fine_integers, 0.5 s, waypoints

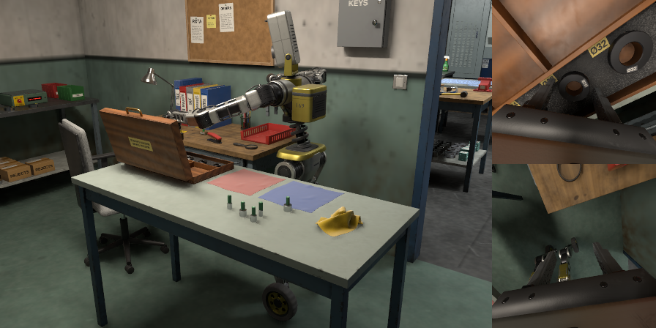R 358 -297 172, 0 1 -100, -9 -100 -1, 68. L 550 335 33, 0 0 -100, 66 -75 0, 67. Base. Camera -1114 1870 680, 58 -75 -30, -79 -61 -1
35845,-29743,17198,-31322,1343,-73,6831,55003,33485,3328,-29416,-11028,-2,6735,0,0,0

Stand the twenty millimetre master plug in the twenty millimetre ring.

35839,-29747,17195,-31321,1342,-74,6831,54905,33536,5185,-29415,-11025,-4,6293,-1,2,4
